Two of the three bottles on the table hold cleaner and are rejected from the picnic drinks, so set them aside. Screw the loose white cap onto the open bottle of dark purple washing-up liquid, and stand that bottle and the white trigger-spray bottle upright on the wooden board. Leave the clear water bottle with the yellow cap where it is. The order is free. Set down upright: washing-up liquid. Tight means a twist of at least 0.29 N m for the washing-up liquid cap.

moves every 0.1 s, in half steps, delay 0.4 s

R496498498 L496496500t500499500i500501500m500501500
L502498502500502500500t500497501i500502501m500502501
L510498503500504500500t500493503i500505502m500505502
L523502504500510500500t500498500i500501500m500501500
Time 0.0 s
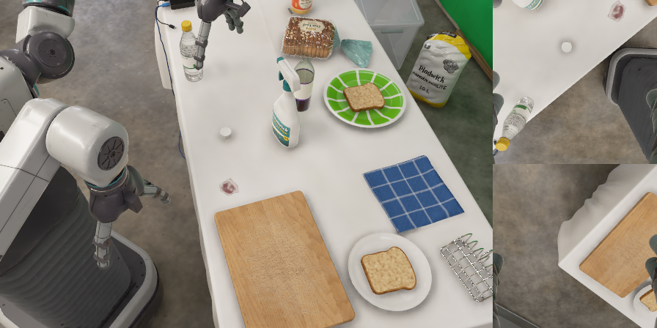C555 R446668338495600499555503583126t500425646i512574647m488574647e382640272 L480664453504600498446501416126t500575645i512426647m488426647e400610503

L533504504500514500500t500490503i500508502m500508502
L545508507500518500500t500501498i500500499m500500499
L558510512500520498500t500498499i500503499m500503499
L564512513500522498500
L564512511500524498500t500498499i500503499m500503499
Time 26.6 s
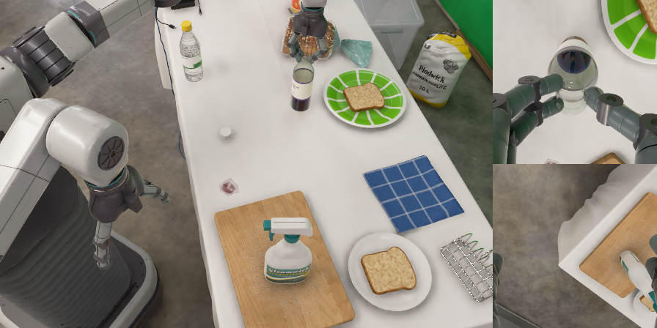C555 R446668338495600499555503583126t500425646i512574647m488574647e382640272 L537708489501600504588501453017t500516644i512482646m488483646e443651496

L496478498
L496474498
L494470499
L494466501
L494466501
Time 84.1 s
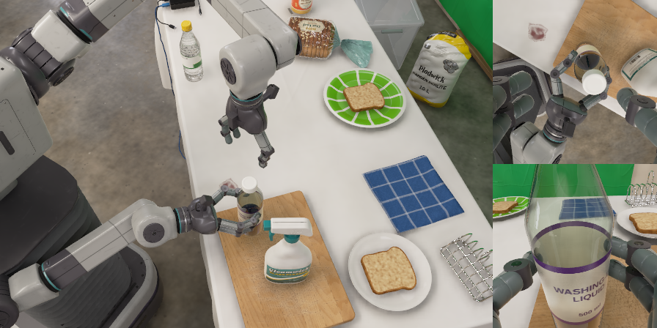C555 R498725379592518535535503406054t500462646i512533646m488535646e356731323 L495680391502600503567501426077t500548646i512453646m488454647e453621473

L490480557t500504500i500496500m500496500
L491482551
L494486537m500498500
L495488529
L494490517i500499500
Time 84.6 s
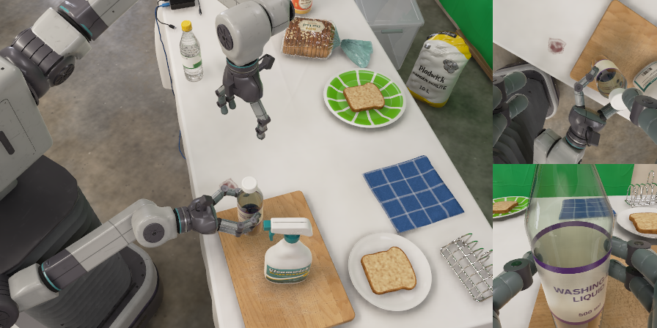C555 R498725379592518535535503406054t500462646i512533646m488535646e356731323 L494676407502600503567501426087t500552646i512449646m488448647e447628486

L495494507
Rt500529492
hold
hold
Rt500515497i500489498m500489498
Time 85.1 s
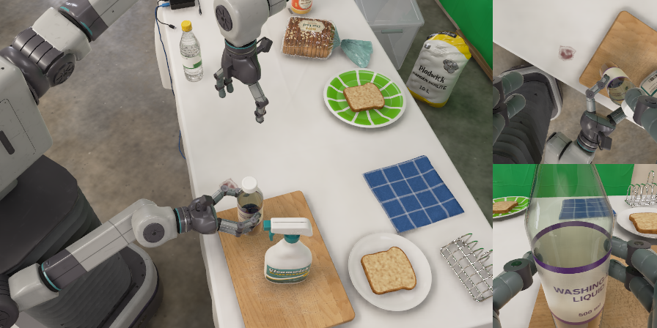C555 R498725379592518535535503406054t500462646i512533646m488535646e356731323 L493673415502600503567501426091t500555646i512447646m488446647e443634492

Rt500499500i500499500m500499500
Ri500501500m500501500
Rt500499500i500501500m500501500
Rt500499500i500502500m500502500
Rt500498500i500502500m500502500
Ri500502500m500502500
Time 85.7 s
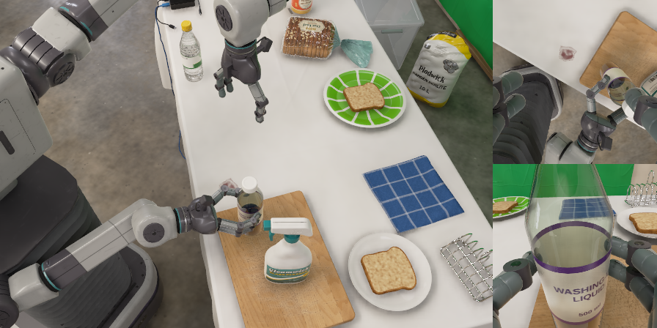C555 R498725379592518535535503406055t500462646i512534646m488535646e356731323 L493673415502600503567501426091t500555646i512446646m488446647e443634492

hold
Rt500495500i500507500m500506500
Rt500494500i500509501m500508501
hold
Ri500505500
hold
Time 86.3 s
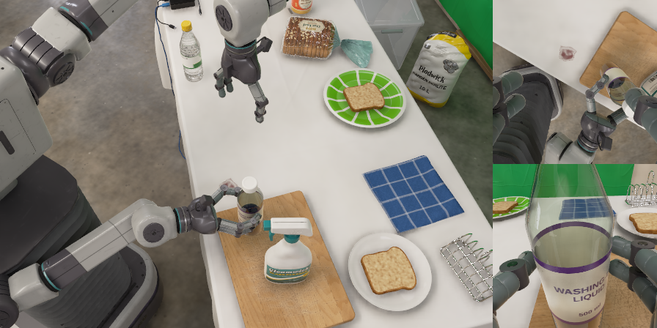C555 R498725379592518535535503406062t500458646i512537646m488538646e356731323 L493673415502600503567501426091t500555646i512446646m488446647e443634492

hold
Rt500495500i500506500m500506500
Rt500492500i500508500m500508500
hold
hold
hold
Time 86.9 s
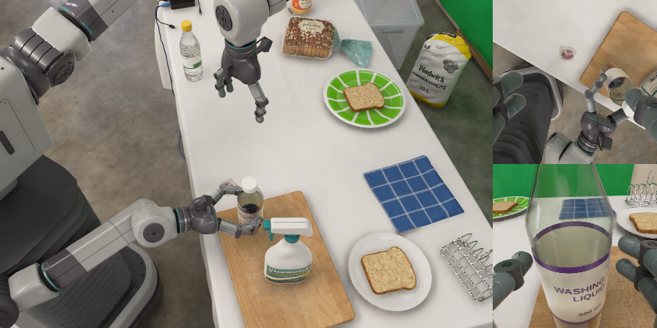C555 R498725379592518535535503406076t500453646i512546647m488546647e356731323 L493673415502600503567501426091t500555646i512446646m488446647e443634492

hold
Rm500501500
hold
R494496499i500501500
R490494497
R481492494t500499500m500501500
R477488490i500501500
